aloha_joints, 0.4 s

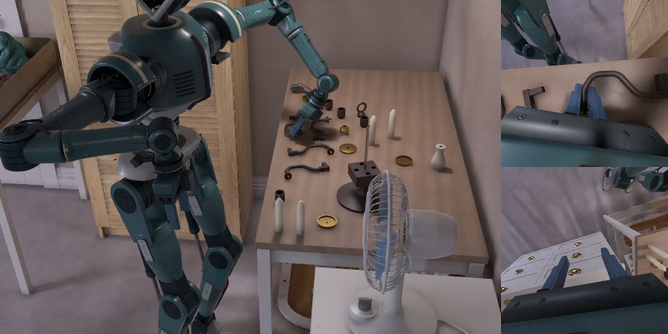R joints 77 95 -73 131 -88 88 -161, 316 -376 1071, 9 2 -100, -29 96 -1, 60. L joints 54 85 -99 96 106 -71 6, 207 435 843, -45 -31 -84, -14 95 -27, 13. Torso joints 483. Base. Camera 1048 -1286 1940, -43 72 -54, 87 49 -3
[0.945, 1.481, -1.720, 1.672, 1.852, -1.240, 0.098, 0.12, 1.346, 1.658, -1.277, 2.278, -1.544, 1.531, -2.812, 0.55, 0.483, 0.000, 0.000, 0.000]

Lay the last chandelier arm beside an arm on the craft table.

[0.941, 1.477, -1.722, 1.668, 1.847, -1.233, 0.100, 0.08, 1.346, 1.658, -1.277, 2.278, -1.544, 1.530, -2.812, 0.55, 0.483, 0.000, 0.000, 0.000]
